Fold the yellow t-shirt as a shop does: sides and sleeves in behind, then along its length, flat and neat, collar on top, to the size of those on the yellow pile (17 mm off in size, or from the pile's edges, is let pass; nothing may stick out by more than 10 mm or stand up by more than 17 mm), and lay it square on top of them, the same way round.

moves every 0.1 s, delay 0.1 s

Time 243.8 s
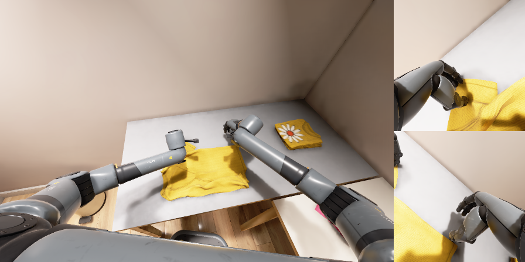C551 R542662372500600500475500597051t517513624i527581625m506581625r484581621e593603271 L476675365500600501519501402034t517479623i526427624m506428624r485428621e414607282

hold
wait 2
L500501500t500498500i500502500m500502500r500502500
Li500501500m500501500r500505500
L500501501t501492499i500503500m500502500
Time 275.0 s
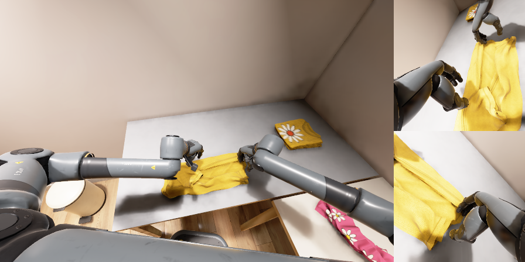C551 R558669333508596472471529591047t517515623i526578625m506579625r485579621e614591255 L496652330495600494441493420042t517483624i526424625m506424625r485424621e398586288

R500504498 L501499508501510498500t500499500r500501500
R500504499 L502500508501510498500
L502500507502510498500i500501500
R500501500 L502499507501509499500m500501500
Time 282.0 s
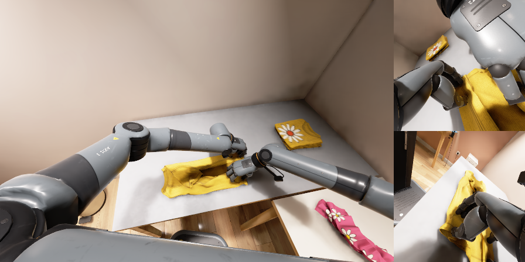C551 R547674318499600500400499491032t517523623i526571624m506572624r485569621e617583260 L550674347501600500402501481031t517476623i526430624m506428624r485431621e453586309

R498501500r500498500 L497501500m500503500r500502500
R498501500t500504500i500496500m500498501r500498500 L498501499t500495499i500504500m500503500r500503500
R498501500t500504500i500496500m500498500r500497500 L498501499
R498501500m500498500r500497500 L497501499t500496500i500503500m500502500r500503500
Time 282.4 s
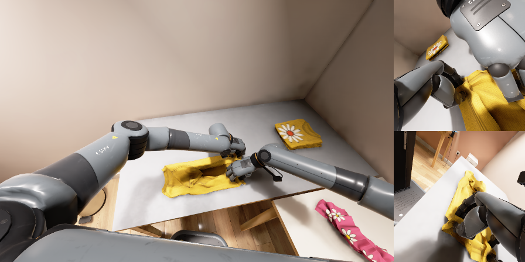C551 R546674318499600500400499491017t518533621i525565623m506568623r486566621e616583260 L549675347501600500402501481015t518466621i525436623m506432624r486434621e452586310

R498501500t500505499i500496499m500497500r500497500 L497501500t500496500i500503500m500503500r500503500
R497501500i500496499m500497500r500497500 L497501500i500503500
R497501500t500505499i500496500r500497500 L497501500t500496499i500504499m500503500r500503500
R498501500i500496500m500498500 Lt500496499i500504499m500503500r500503500
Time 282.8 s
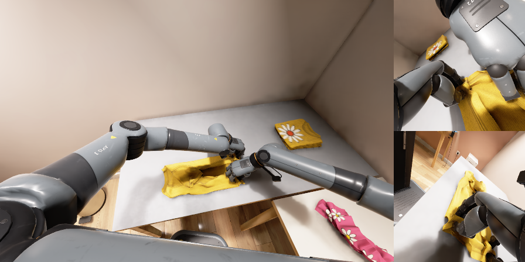C551 R545674318500600500400500491011t517536621i525562623m506565623r486563621e616583261 L548674347501600500402501481009t518463621i525439624m506435624r486438621e451586310

R498501500r500498500 Li500504499
Rt501505499i500496499m500498500r500498500 L499501500r500502500
Ri500496499m500498500r500498500 Lt500496499i500504499m500502499r500502500
Rt501506499m500498500r500498500
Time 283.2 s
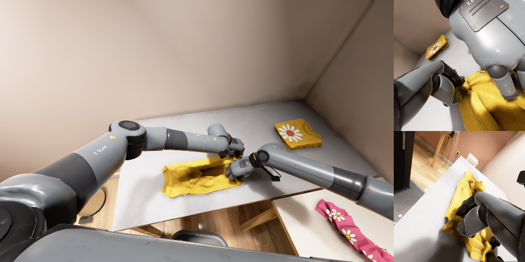C551 R545674318500600500400500492008t517537621i525560623m506563623r486560621e616584261 L547674347501600500402501481006t517461621i525441623m506438624r486441621e451586310

Ri500496499m500498500 Lm500502500
Rm500498500r500498500
Rt501506498i500495499m500497500 L500501500t501496499i500504499
Rr500498500 Lm500502500r500501500
Rt501507498 Lt501495499
Ri500495499m500497499r500498500 Li500505499
R500501499 Lm500502499r500501500
R500497499 L499497500t501495498
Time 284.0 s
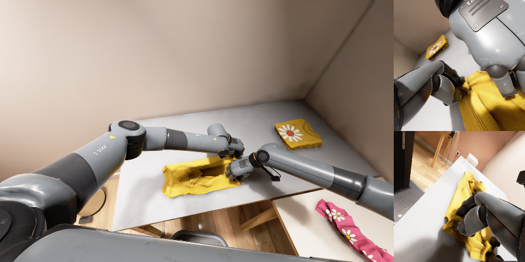C551 R545674318500600500400500492005t518538622i525558624m506560624r487557621e616584261 L547674347501600500402501481004t518461621i525441623m506440624r487443621e451586310

R499494499500499500500t501508498 L499493500500500499500t501494498i500505499r500501500
R498491500 L498490500m500502500
R498489500i500495499m500497500r500499500 L497489499500500499500
R497489499500500499500t500508497i500494498 L497488499501500498500i500505498r500501500
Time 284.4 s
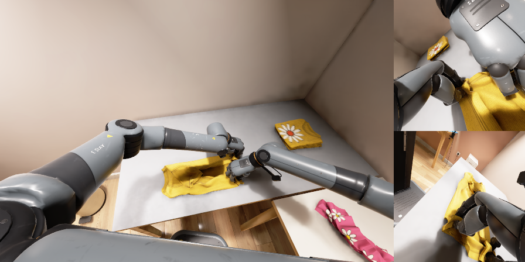C551 R544671317500600500400500491003t518539622i524558624m506560623r487556621e616582260 L546672346502600500402502481003t518460621i524442624m506440623r487444621e448585310

R496489499500500498500r500498500 L497488499i500506498m500502499
R495489499500500498500t501508497i499493498m500497499 L496488499500500498500
R495489499500500498500 L494487499500500498500
R494489499500500497500 L493487499500500497500t501493498
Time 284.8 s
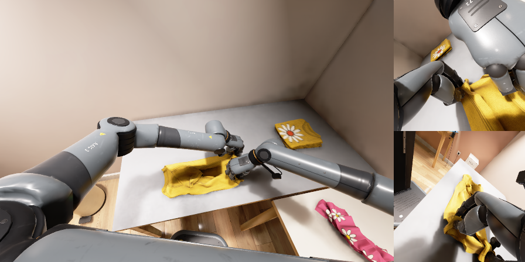C551 R543666317502600500400502491003t517539622i524557624m506559624r487554621e617580261 L545667346504600501402505481002t518461621i524443624m506441624r487445621e443583311

R493488499500500497500m500497499 L493486499
R492488498500500497500 L492485498500500498500
R493489498501500497500 L492486498501500497500r500501500
R495493499m500497499r500499500 L494492498m500502500
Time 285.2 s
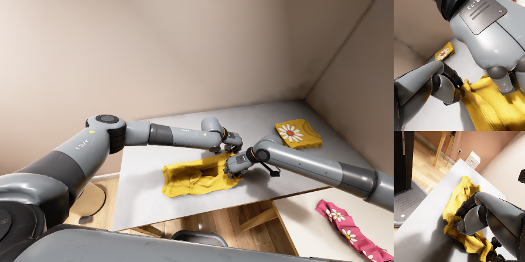C551 R540661316506600500401506491002t517539622i524557624m506558624r487554621e618579262 L542661346508600501402508480002t518461622i524443624m506441624r487445621e437581312

R498497500500500499500
R500500500 L500500500
Rt501509498
Lm500503499
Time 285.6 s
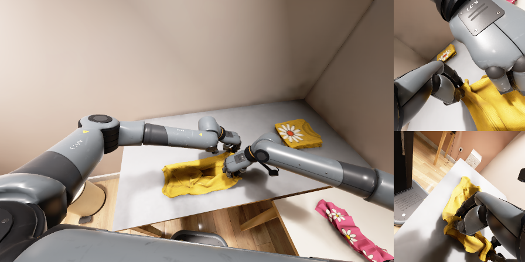C551 R539659316508600501401508491002t517539622i524557624m506558624r487553621e618578262 L541659345510599502402510480002t517461622i524443624m506441624r487446621e434581311

Rt501509497m500497499
Rt501510497i499493498m500496499r500499500
L500499500
Lt501492498
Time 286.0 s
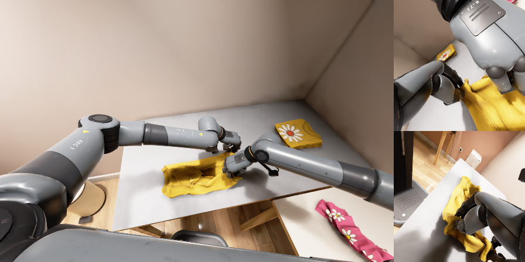C551 R539660316508600501401508491002t517539623i524557625m506558625r487552621e618578262 L541659345510600502402510480002t517461622i524443624m506442624r487446621e434581311

Rt501511496i499492497m500495498r500499500
Li499506498
Li499507498r500501500
R497497499500500499500 L496496499
R492492499500500498500 L491489498500500498500m500503499
R488488498500500497500 L487484497500500497500t501491497r500501500
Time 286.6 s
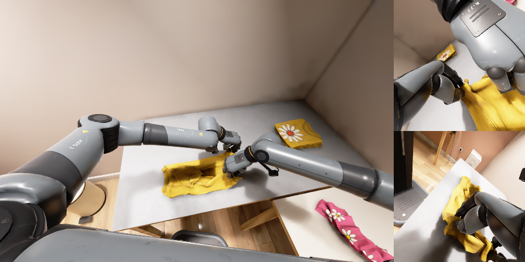C551 R539659316508600501401509491001t517539623i524557625m506557625r487552621e617578262 L540658345510600502402510480002t517460622i524443624m506442624r487447621e433581311

R487487497500500497500 L484483496500500497500
R487488497501500497500 L483484496501500497500
R486489498501500497500 L483486497501500496500
R486491498500500496500 L483489497500501496500
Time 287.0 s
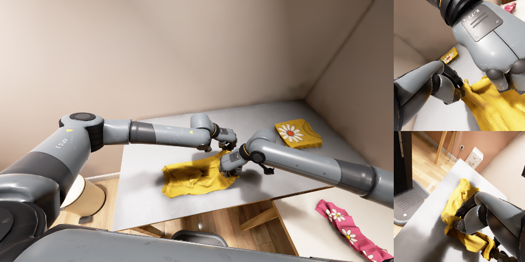C551 R534654315513599501401513491001t517539623i524557625m506557625r487551621e617578265 L534651344514599503403515480001t517460622i524443624m506442624r487447621e424578310

R485492497500500496500 L482491496500501497500
R485493497500500497500 L481492496500500497500
R484494497500500497500e492501512 L480493496500500497500
R483495497501500496500 L479493496501500496500
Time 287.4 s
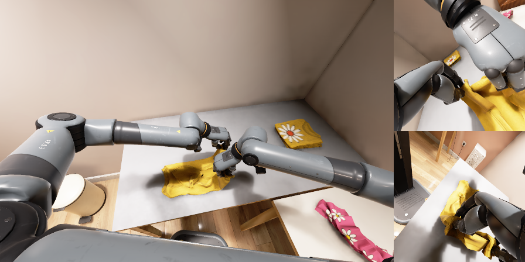C551 R528651314518598501402518491001t517539623i524557625m506557625r487551621e614579269 L526646342520598504404520481001t517460622i524443624m506442624r487447621e414575307

R482495496501500496500 L477495496501500496500
R481495496500500496500 L476496496501500496500
R481496497500500496500 L476496495500500496500
R481497497501500496500 L476497495500500496500e482483492
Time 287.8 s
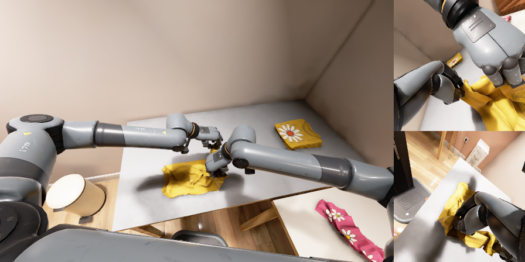C551 R520648312524597502403524491001t517539623i524556625m506557625r487551621e609581275 L517644341525597505405526481001t517460622i524443624m506442624r487447621e405572302

R481498496501500496500 L476498496501500496500e483481492
R482499496500500496500 L476499495501500496500
R482500497500500496500 L477501495500500497500
R481502496500500496500 L478503495500500497500
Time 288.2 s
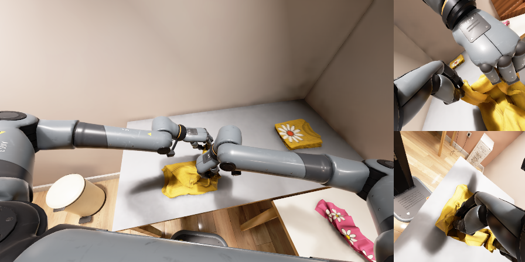C551 R512648311530595503405530491001t517539623i524556625m506557625r487551621e602584280 L507643339531595507407532482001t517460622i524443624m506442624r487447621e397565298

R481503496501500496500 L477504496501500496500
R481504496501501497500 L476506496501500496500
R482505497500501497500 L476506497501500496500
R482505497500501496500 L477508495500500496500
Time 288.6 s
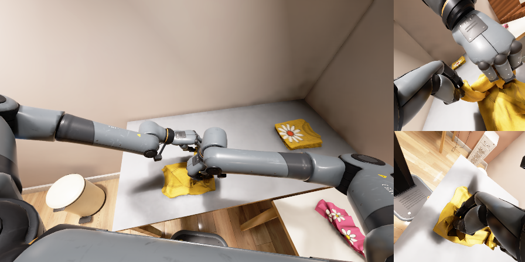C551 R504649309535593503407535492001t517539623i524556624m506557625r487551621e594587285 L497645337537593508409538482001t517460622i524443624m506442624r487447621e396551299

R482505497501501496500 L478509495500500497500
R481506496501500496500 L478510496501500497500
R482508497500500496500 L478511495501500496500
R482509496500501497500 L479513495500500496500
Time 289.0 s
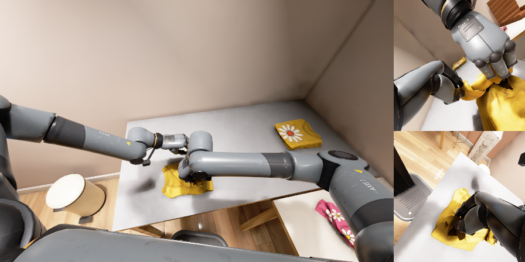C551 R497651308541591503409541493001t517539623i524556624m506557625r487551621e585589290 L487648335542590509411543482001t517460622i524443624m506442624r487448621e395549298

R483511496501501497500 L479515496500500497500
R484512497501501497500 L481515496501501497500
R485512497500501497500 L482515497501500497500i499508498
R487511497500500497500 L485514497501500497500e496513495
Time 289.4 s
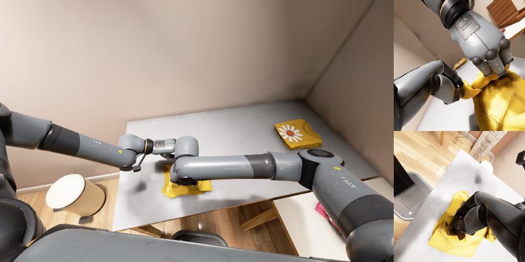C551 R490656306546589503411546494001t517539623i524556624m506557625r487552621e576592292 L478654332547588509414547483001t517460622i524443624m506442624r487448621e393551296

R489510498500500497500 L487513497501500497500m500503499e497514496
R490509498500500498500 L489513498500500497500t501491497r500501500e500512499
R492509498501500498500 L491512498500500497500m500503499
R494510499501500498500 L492511498501500498500
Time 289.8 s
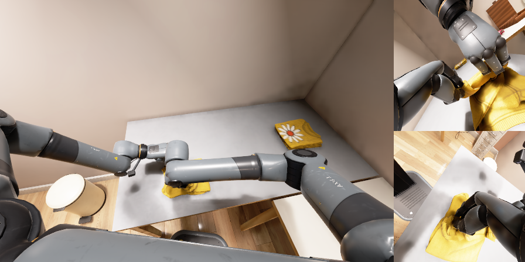C551 R485660305550587502414550495001t517539623i524556624m506557625r487552621e569594293 L473660331551586510416552483001t517460622i524443625m506443624r487448621e392556295

R494510499 L493510499501500498500m500503499
R496507499500500499500 L495508499
R498503499 L498504499
Lt501490497
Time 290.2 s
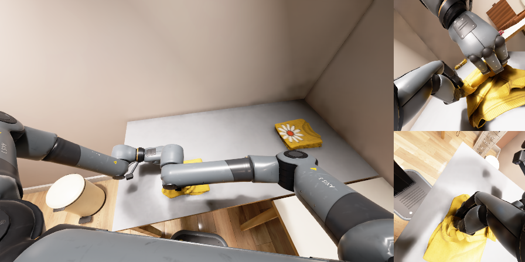C551 R482664305552585503415552495001t517539623i524556624m506557625r487552621e564595293 L470664331553584510418554484001t517460622i524443625m506443624r487448621e393560295

Lm500503499
Li499508497
R500501500 L501501500m500504499r500501500
R500502500 L502504501
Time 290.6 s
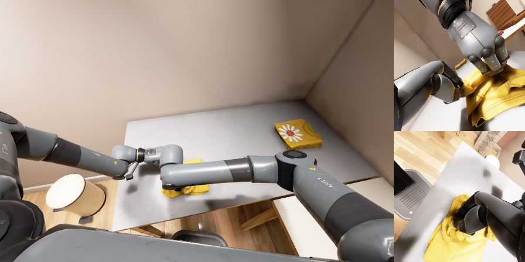C551 R482664305552585503415552495001t517539623i524556624m506557625r487552621e564595293 L470664330553584510418554484001t517460623i524443625m506443624r487448621e393560295

R500503500 L502505501
R499503500 L502503501i499509497
Rt501510497i499493498 L501501500t501491497i499508497
R499500499t501505499i500496499m500498499r500502500 Lt500496499i500505499m500502499r500497500
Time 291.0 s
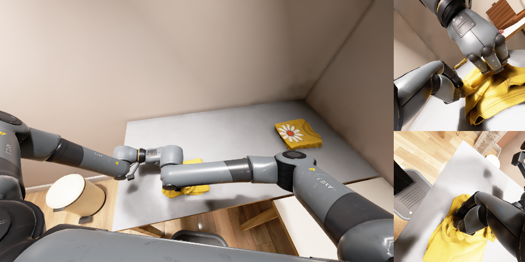C551 R482665305552585503415552495001t517539623i524556624m506557625r487552621e564595292 L471666331553584510418554484000t517460623i524443625m506443625r487449621e394561295

R498500499t500496500i500503500m500503500r499508500 L499500499t500504501i500498500m500497500r499492500
R497499499t500494500i500505500m500504500 L498499499t500507501i500496500m500496500
R496499499t500493500i501506500m500505500r499508500 L496499499t500508500i501494499m500495500r499491500
R496498499t500491500i501507500m500506500r499508500 L496498500t500509500i501492500m500493500r499491500
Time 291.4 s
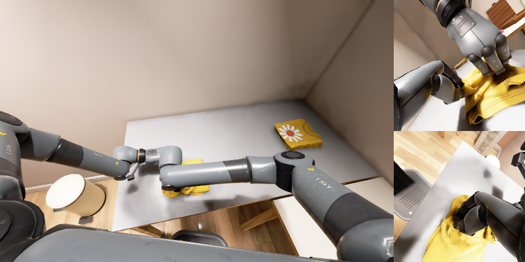C551 R481665305552585503415552495006t517536623i525559625m506559624r487557621e563596292 L470666330553584510418554484006t517464624i524442625m506441625r487443621e393561295

R496498499t500495500i500504500 L496498499t500504500i500496500m500497500r500495500
R496498500t500494500i501506500m500506500r499507500 L496498499t500506500i501494500m500494500r499493500
R496496500500500501500 L495497499r500496500
R496493499500500502500t500496500i500504500m500504500r500504500 L494493499500500502500t500504500i500496500m500495500r500496500
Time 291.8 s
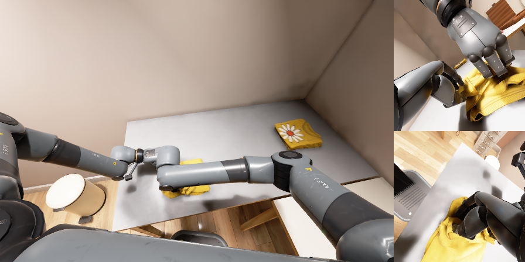C551 R479665304552585503415552495020t517528623i525565625m506565624r486566621e561596293 L468665330553584510418554484019t517471624i525435625m506435625r486435621e393560294

R496489498500500504500t500497500i500503500 L494489498499500504500t500503500i500497500r500497500e490489490
R497486498499500506500 L494485498498500506500e487485486
R498485499499500508500t500498500m500502500r500502500 L495484499498500508500t500502500i500498500m500498500r500498500e489484488
R499485499500500508500i500501500 L497484500498500509500e493481493
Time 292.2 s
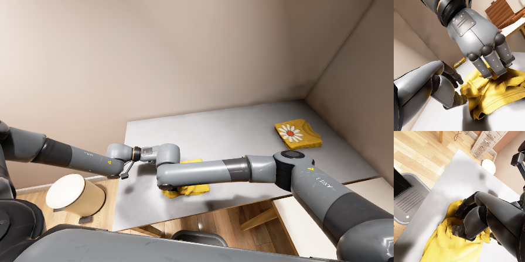C551 R477660304547588503412547495029t517524623i526570625m506569624r485569621e563595293 L466661330549587509415549483028t517476623i526431624m506431625r485430621e389556291

R500487499500500508500t500498500i500502500m500502500r500502500 L499486500498500509500t500502500i500498500m500498500r500498500
R502490499499500508500 L500488501499500508500t500502500
R505491500499500508500t500497500i500502500m500502500r500502500 L502490501499500507500t500503500i500498500m500498500r500498500
R506491500500501508500 L503491501498500508500
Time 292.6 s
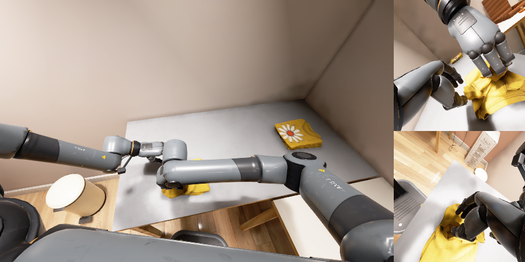C551 R477655303536593502407536494032t517523623i526571625m506571625r485572621e570595291 L464655330537593507409537482032t517477623i526429624m506429625r485428621e387549288

R509492499500501508500t500497501i500502500m500503500r500503500 L504492501498500508500t500503500i500497500m500497500r500497500
R511493500499500509500i500502500m500502500 L504492502498500508500i500498500m500498500r500498500
R513493500499500509500t500497500i500503500m500503500r500503500 L505492501498500508500t500503500i500497500m500497500r500497500
R515493500500501509500 L506492502498500509500
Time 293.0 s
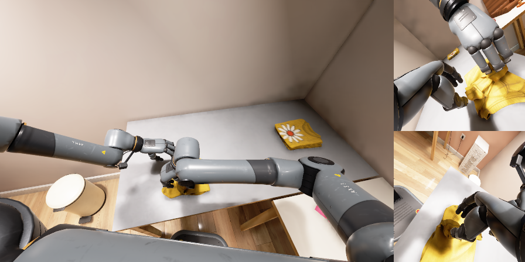C551 R480651303524597501403524495038t516519624i526574625m506574625r485574621e579596288 L465652330525597505405526481038t517480623i526426624m506426625r485426621e388543289

R518493500500501509500t500497500i500503500m500503500r500503499 L508493502498500509500t500503500i500497500m500497500r500497500
R520495500500501510500 L509494503498500509500
R521496500499501510500t500497500i500503500m500503500r500503500 L509495503498500509500t500503500i500497500m500497500r500497500
R522496500499501510500 L510496503498500509500
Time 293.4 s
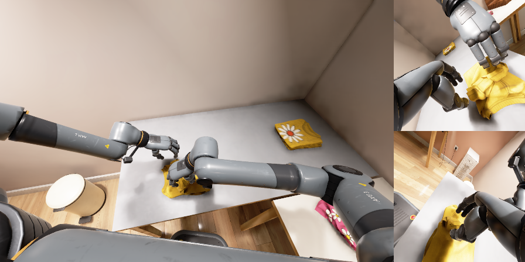C551 R487649304510600501401510496044t516516624i526577625m506577625r485577621e592595281 L468649331512599502403513480044t517483623i526423625m506423625r485423621e392537292

R524497501500501510500t500496500i500504500m500503500r500503500 L512497504498500509500t500504500i500497500m500497500r500496500
R526498501500501511500 L513497504498500510500
R522499501499500509500i500502500 L510498503499500508500i500498500r500498500
L505499501
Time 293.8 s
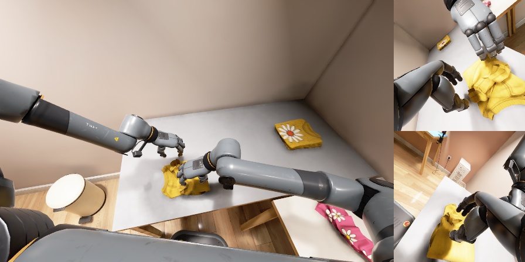C551 R496647304494600501400494498051t516513624i527580625m506580625r484580621e605592271 L472648333498600499402498480050t516487623i527420625m506420625r484419621e401531300

hold
R498500500
hold
hold
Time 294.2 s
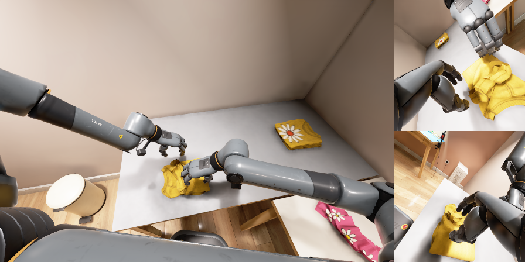C551 R499647304490600500401490497052t516512624i527581625m506581625r484581621e607590269 L473647333495600499402495480051t516487623i527419625m506419625r484419621e403529301

L502499500
R502500500 L502499500
L501500500
hold
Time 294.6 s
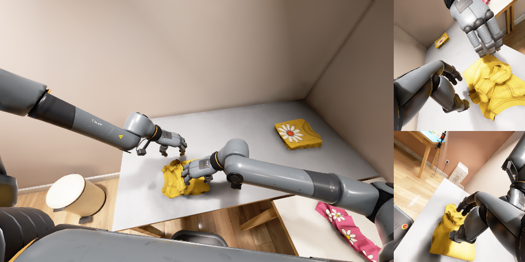C551 R499647304490600500401490497052t516512624i527581625m506581625r484581621e607590269 L473647333495600499402495480051t516487623i527419625m506419625r484419621e402529301

hold
hold
R497503503500498502500t501498500i500502500m500503500r500503500 L505503497499500503500t500502500i500498500m500497500r500498500
R493505506500496504500 L508506494499500506500
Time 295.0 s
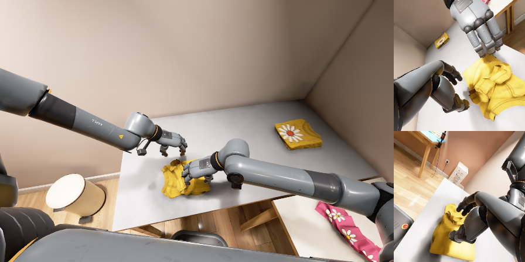C551 R499647304490600500401490497052t516512624i527581625m506581625r484581621e607590269 L473647333495600499402495480051t516487623i527419625m506419625r484419621e403530301

R491506507500496505500t500494500i501507500m500507500r499507500 L509507493499500507500t500507500i501493500m500493500r499493500
R491507507500496504500t500498500i500502500m500502500r500502500 L508508493499500506500t500502500i500498500m500498500r500498500
R492507506499496504500t500493500i501506500m500506500r499506500 L507508494499500506500t500506500i501494500m500494500r499494500
R491507505499496504500t500497500i500502500m500502500r500502500e493501508 L506509494499500505500t500502500i500498500m500499500r500499500
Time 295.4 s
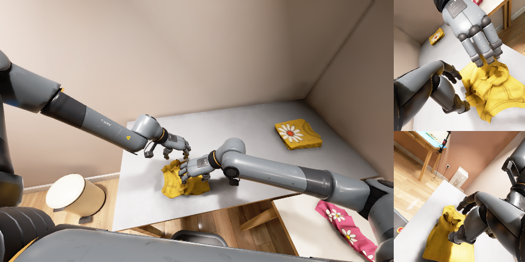C551 R496650307484599499402484491061t517508624i527586625m506586625r484586621e604591271 L476650331486599497403486480061t516492623i527414625m506414625r484414621e408530305

R492508505500497504500t500492500i501507500m500507500r499507500e493502507 L505509496499500505500t500507500i501493500m500493500r499493500
R492509503500497504500t500498500i500502500m500502500r500502500 L503510497499500505500t501502500i500498500m500499500r500498500
R493510502500497504500t500493500i501507500m500507500r499507500 L502510498499500504500t501507500i501494500m500494500r499494500
R494510501500497504500t500497500i500503500m500503500r500503500 L502510498499500503500t500502500i500498500m500498500r500498500
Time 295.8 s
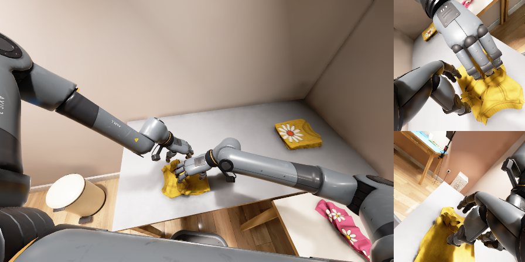C551 R492653309479598497403478486072t517502624i528591625m506591625r483592621e601592274 L478654329478598496404478481071t516497624i528409625m506409625r483409621e414531309

R494511500499498504500t500493500i501507500m500508500r499507500 L501511499500500503500t500508500i501493500m500492500r499493500
R494513500499498503500t500497500i500503500m500503500r500503500 L499513499500500503500t500502500i500498500m500498500r500498500
R494515500499498503500t500494500i501506500m500507500r499506500 L497515499499500503500t500507500i501494500m500493500r499493500e500513503
R494515499499498504500i500503500m500503500r500503500 L496515500499500503500t500503500i500497500m500497500r500497500e498515502
